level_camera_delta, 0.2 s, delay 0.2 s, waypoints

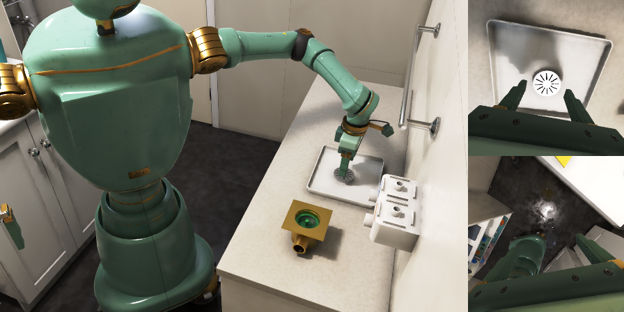R -439 551 420, 0 100 0, -90 0 -44, 110. L 320 731 867, 0 100 0, -46 0 -89, 72. Camera 781, 0 63 78, 100 1 0

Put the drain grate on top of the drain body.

R500500500500502500500 L498515498
